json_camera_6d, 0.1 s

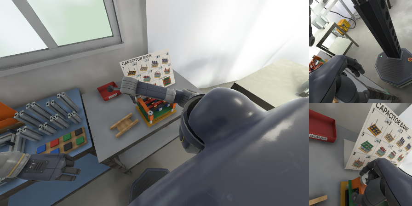R -125 -28 670, 0 63 77, -3 -77 63, 28, tips 15 20 124, 16 84 126, 7 43 74, -10 41 66, -21 39 60. L -332 272 389, -1 63 78, -100 0 -1, 40, tips 15 -19 124, 24 -74 125, 6 -74 126, -10 -40 66, -21 -39 60. Base. Head -43 51. Camera 636, 0 -63 -78
{"right": {"position": [-0.125, -0.028, 0.670], "rotation": [-1.000, 0.020, -0.018, -0.027, -0.774, 0.632], "gripper": 0.028, "thumb": [0.015, 0.020, 0.124], "index": [0.016, 0.084, 0.126], "middle": [0.007, 0.043, 0.074], "ring": [-0.010, 0.041, 0.066], "little": [-0.021, 0.039, 0.060]}, "left": {"position": [-0.332, 0.272, 0.389], "rotation": [0.007, 0.778, -0.628, -1.000, 0.002, -0.008], "gripper": 0.040, "thumb": [0.015, -0.019, 0.124], "index": [0.024, -0.074, 0.125], "middle": [0.006, -0.074, 0.126], "ring": [-0.010, -0.040, 0.066], "little": [-0.021, -0.039, 0.060]}, "base": [0.000, 0.000, 0.000], "head": [-0.749, 0.888]}

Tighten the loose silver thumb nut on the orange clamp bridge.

{"right": {"position": [-0.122, -0.033, 0.674], "rotation": [-1.000, 0.017, -0.016, -0.023, -0.775, 0.632], "gripper": 0.030, "thumb": [0.015, 0.019, 0.124], "index": [0.014, 0.086, 0.125], "middle": [0.007, 0.044, 0.073], "ring": [-0.010, 0.041, 0.066], "little": [-0.021, 0.039, 0.059]}, "left": {"position": [-0.330, 0.271, 0.389], "rotation": [0.007, 0.778, -0.629, -1.000, 0.001, -0.009], "gripper": 0.040, "thumb": [0.015, -0.018, 0.124], "index": [0.025, -0.074, 0.125], "middle": [0.006, -0.074, 0.125], "ring": [-0.010, -0.040, 0.066], "little": [-0.021, -0.039, 0.059]}, "base": [0.000, 0.000, -0.001], "head": [-0.749, 0.887]}
